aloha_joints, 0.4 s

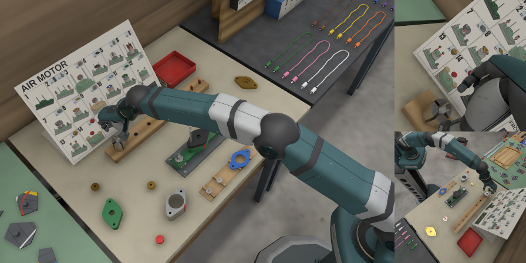R joints 29 61 46 35 0, 749 -370 107, 1 -1 -100, 87 -49 1, 35, tips 15 12 124, 15 81 126, 6 43 74. Torso joints 630. Base. Camera 514 238 964, -2 -58 -82, -100 3 0
[0.512, 1.068, 0.807, 0.607, 0.000, 0.36, 0.015, 0.012, 0.124, 0.015, 0.081, 0.126, 0.006, 0.043, 0.074, 0.630, 0.000, 0.000, 0.000]

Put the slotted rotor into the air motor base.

[0.511, 1.077, 0.817, 0.582, 0.001, 0.37, 0.015, 0.012, 0.124, 0.015, 0.082, 0.125, 0.006, 0.044, 0.074, 0.630, 0.000, 0.000, 0.000]
